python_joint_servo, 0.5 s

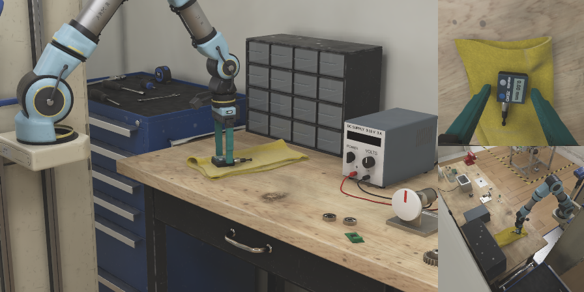R joints 18 32 2 117 -2 31 5, 608 -262 937, 1 0 -100, 34 94 0, 66. Torso joints 723. Camera -634 -1681 1501, 63 73 -28, 76 -65 -1
arm.servo_j([0.318, 0.552, 0.036, 2.041, -0.034, 0.539, 0.095])
arm.gripper.move(0.066)
torso.move(0.723)

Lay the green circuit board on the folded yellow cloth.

arm.servo_j([0.531, 0.527, 0.029, 1.962, -0.025, 0.645, -0.097])
